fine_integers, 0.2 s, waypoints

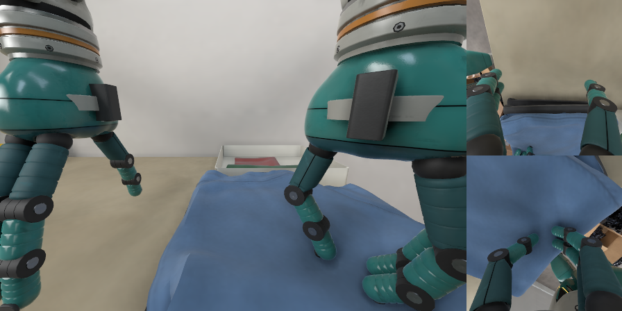R 302 -96 57, 0 -1 -100, -70 -71 0, 20, tips 0 -17 145, 12 20 147, -12 20 147. L 345 150 63, 0 0 -100, 100 0 0, 126, tips 0 75 145, 12 -74 147, -12 -74 146. Base. Head 0 14. Camera 188 0 171, 97 0 -25, 0 -100 0
30174,-9605,5666,29029,-11919,78,1992,0,-1712,14534,1152,1975,14726,-1151,2006,14705,34463,14964,6259,-22164,-22234,-7,12610,0,7514,14537,1152,-7415,14657,-1151,-7445,14640,0,0,0,16,2499

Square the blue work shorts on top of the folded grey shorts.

30073,-9204,5366,29030,-11938,54,2488,0,-1912,14634,1152,2295,14830,-1151,2205,14805,34462,14973,6266,-22167,-22236,-6,12610,0,7472,14568,1152,-7368,14630,-1152,-7436,14647,0,0,0,16,2503
